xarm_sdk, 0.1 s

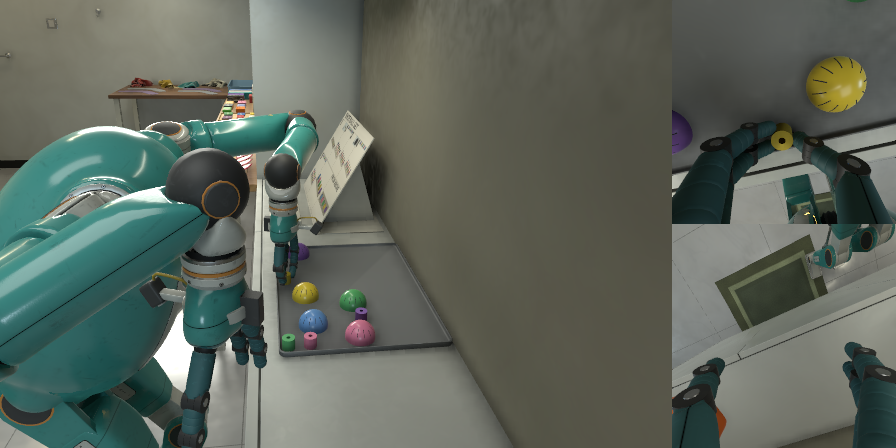R 250 -480 168, 0 0 -100, 36 93 0, 126, tips 0 -75 146, 12 74 147, -12 74 147. L 335 51 26, 0 0 -100, -31 -95 0, 17, tips 0 17 146, 12 -17 147, -12 -17 146. Base. Camera 301 -908 543, 14 91 -38, 99 -14 2
right.set_servo_cartesian([249.8, -480.4, 167.9, -179.9, -0.1, 158.8])
right.set_gripper_position(850)
right.move_thumb(0.0, -74.9, 145.6)
right.move_index(11.5, 73.7, 146.7)
right.move_middle(-11.5, 73.7, 146.7)
left.set_servo_cartesian([335.4, 51.4, 25.9, 179.9, 0.0, -18.2])
left.set_gripper_position(112)
left.move_thumb(0.0, 17.0, 145.6)
left.move_index(11.5, -16.7, 146.8)
left.move_middle(-11.5, -16.9, 146.3)
base.move(0.0, 0.0, 0.0)

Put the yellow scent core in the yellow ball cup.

right.move_index(11.5, 73.6, 146.8)
right.move_middle(-11.5, 73.6, 146.8)
left.set_servo_cartesian([335.7, 52.0, 25.2, 180.0, 0.0, -18.2])
left.set_gripper_position(105)
left.move_thumb(0.0, 17.8, 146.4)
left.move_index(11.5, -16.2, 146.6)
left.move_middle(-11.5, -12.9, 146.3)
base.move(0.0, 0.1, 0.0)
